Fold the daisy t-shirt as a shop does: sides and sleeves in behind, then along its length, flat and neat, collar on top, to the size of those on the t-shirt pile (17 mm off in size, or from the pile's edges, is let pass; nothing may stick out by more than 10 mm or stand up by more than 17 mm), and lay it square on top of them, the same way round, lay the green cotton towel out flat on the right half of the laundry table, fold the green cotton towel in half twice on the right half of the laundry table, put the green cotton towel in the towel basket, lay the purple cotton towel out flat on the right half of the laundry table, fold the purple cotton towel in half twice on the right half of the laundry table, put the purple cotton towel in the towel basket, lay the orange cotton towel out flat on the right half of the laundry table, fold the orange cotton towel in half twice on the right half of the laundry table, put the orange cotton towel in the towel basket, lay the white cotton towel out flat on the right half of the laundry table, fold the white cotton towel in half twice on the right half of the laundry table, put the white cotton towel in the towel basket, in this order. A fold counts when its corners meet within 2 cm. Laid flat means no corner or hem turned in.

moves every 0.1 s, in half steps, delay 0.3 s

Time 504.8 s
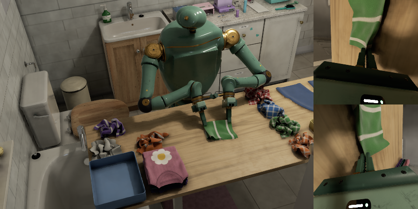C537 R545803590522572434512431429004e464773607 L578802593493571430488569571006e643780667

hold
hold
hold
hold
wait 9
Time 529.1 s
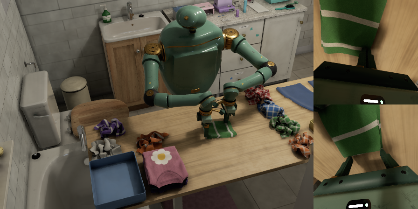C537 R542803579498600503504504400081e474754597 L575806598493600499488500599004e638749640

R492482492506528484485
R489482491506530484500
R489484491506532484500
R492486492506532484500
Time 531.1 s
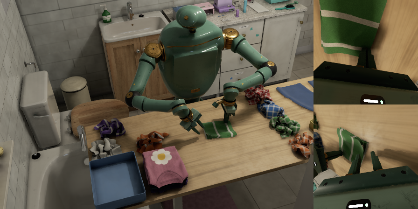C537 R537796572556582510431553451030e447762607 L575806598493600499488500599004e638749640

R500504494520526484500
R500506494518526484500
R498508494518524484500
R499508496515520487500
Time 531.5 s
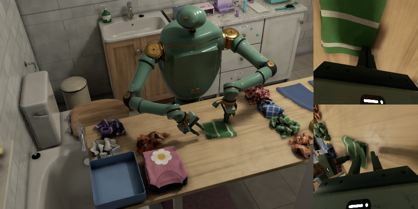C537 R536797570566575510430565470030e444764609 L575806598493600499488500599004e638749640

R499506496510514491500
R500502500505506496500
R500500500
hold
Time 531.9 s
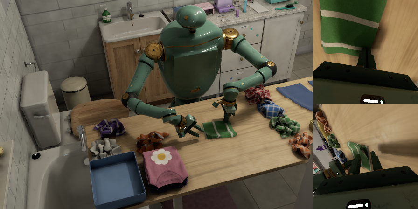C537 R536798569575566507434575491030e441768613 L575806598493600499488500599004e638749640

hold
hold
R513502494500500500494
R526506489
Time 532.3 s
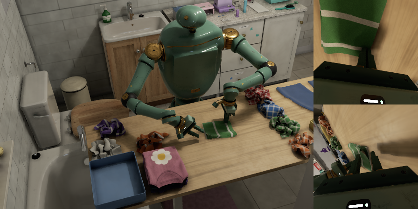C537 R536799569576565507435576495030e441768613 L575806598493600499488500599004e638749640

R537508483499502498500
R542508480
R539508483
R531510491
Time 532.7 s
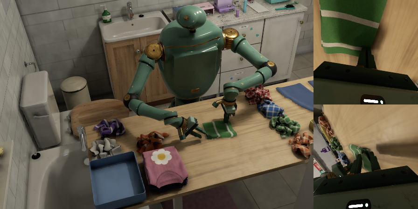C537 R540799567576565507436576495024e444769612 L575806598493600499488500599004e638749640

R521508502
R514504513
R509500518
R507500519
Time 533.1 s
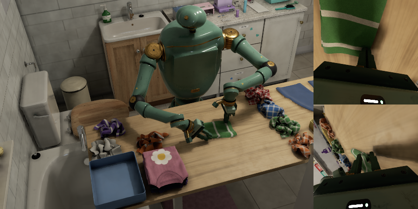C537 R547802564577564506436577495024e452770610 L575806598493600499488500599004e638749640

R507500519
R507502519
R504500515
R503500512
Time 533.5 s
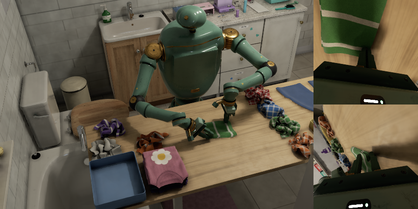C537 R549802567577564506436577495024e452771610 L575806598493600499488500599004e638749640

hold
hold
hold
hold
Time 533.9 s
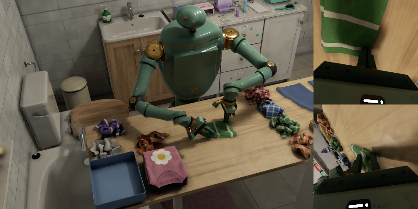C537 R550802570576564506436577495024e451772611 L575806598493600499488500599004e638749640

hold
R502496501494494500505
R502496501487488499500
R502496501481482499497
R501496502475478501500
R501496504473478501500
R502498506471478500500
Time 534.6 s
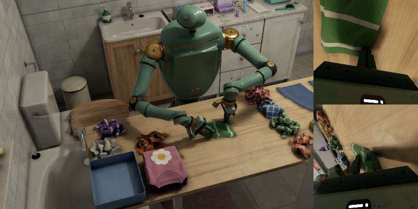C537 R551802570576564506437577489029e452772611 L575806598493600499488500599004e638749640

R500500508473476499500
R498500507473476501500
R499498504473476501500
R501498504473476501500
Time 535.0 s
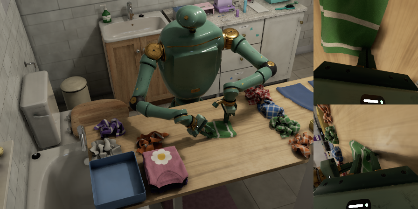C537 R551801571575566506440572464026e452772611 L575806598493600499488500599004e638749640

R502500506475474501500
R500502506475474501500
R499502504473474501500
R499500504473474501500
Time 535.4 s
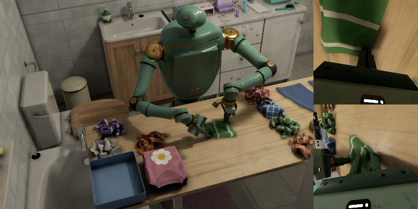C537 R551801572574568506448562441026e452773611 L575806598493600499488500599004e638749640

R499500504476476503500
R499502504476476503500
R499502504473474501500
R499502504473474501500
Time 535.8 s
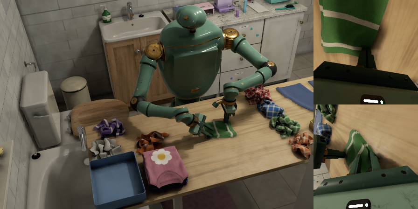C537 R551802573572569507462548421026e453773611 L575806598493600499488500599004e638749640

R499502504475476501500
R502502506475476501500
R500502506473474501500
R500504506475476501500
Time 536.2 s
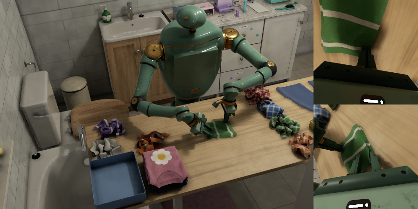C537 R551802574569572507477531408026e454773610 L575806598493600499488500599004e638749640

R499504504480480502500
R499502502486486502500
R501500502
hold
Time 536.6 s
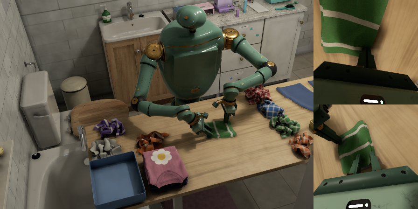C537 R551803575568574506495512401026e454773611 L575806598493600499488500599004e638749640

hold
hold
hold
R498500499499500498497
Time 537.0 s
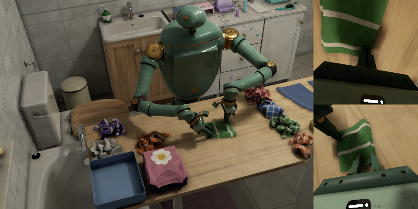C537 R551803575567574505501506400026e454774611 L575806598493600499488500599004e638749640

hold
R498500499500500500497
R497500497500500500497
R497500497500500500497
R497502497500500500497
R499500498500500500497
